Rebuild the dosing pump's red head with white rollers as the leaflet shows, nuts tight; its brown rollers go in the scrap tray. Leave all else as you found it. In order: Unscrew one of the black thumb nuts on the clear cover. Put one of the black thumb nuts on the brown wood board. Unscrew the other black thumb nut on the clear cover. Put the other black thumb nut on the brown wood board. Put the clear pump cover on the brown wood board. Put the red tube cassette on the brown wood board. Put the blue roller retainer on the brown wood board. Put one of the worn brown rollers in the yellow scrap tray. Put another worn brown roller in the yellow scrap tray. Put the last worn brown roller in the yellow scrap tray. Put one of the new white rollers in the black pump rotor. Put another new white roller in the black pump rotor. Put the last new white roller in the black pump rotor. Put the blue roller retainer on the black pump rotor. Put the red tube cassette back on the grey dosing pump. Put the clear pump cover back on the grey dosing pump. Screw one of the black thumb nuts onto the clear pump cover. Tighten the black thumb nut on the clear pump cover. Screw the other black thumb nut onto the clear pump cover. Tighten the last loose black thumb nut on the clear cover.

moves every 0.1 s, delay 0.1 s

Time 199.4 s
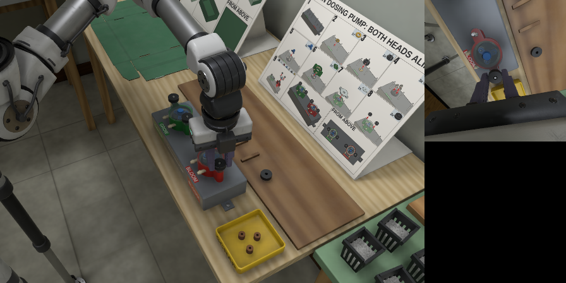C547 R503649375499600500596501529026e451578448

hold
hold
R500500500500500500490
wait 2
R500500500500523500500e503512503
R500499500500546500500
R500499500500554500500
R500499500500555500500
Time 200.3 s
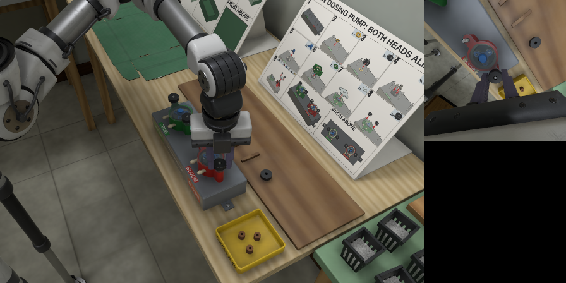C547 R503649375499600501600501495026e452582449

R500500500500555500500
R500500500500555500500
R500500500500555500500e503516503
R499500501500555500500
R499500501500555500500
